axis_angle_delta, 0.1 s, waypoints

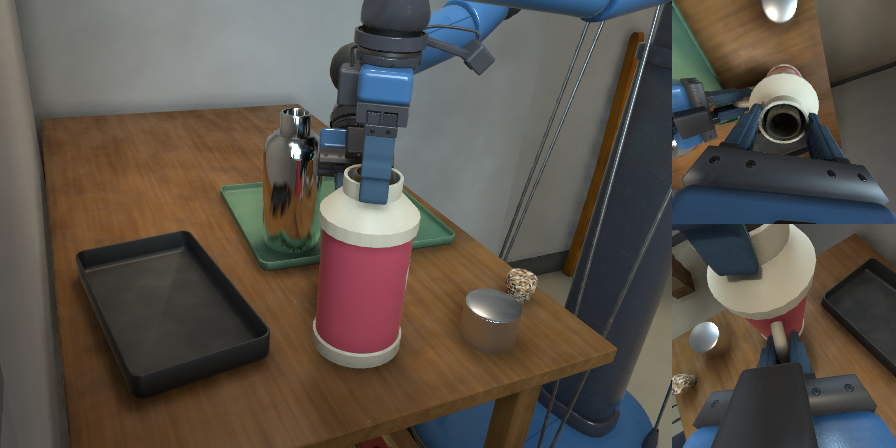R 567 -49 119, 41 58 -70, 82 -57 1, 18. L 602 21 218, -1 -1 -100, 68 73 -1, 62. Base. Camera 1001 454 461, -56 -69 -46, -80 60 7

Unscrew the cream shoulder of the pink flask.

right position: 0.1 0.0 0.1; rotation: 0.11 0.94 -0.34 0.9; gripper: 0.0
left position: 0.0 -0.1 0.2; rotation: 0.01 -0.03 1.00 13.7; gripper: 5.3
base: 0.0 0.0 0.0
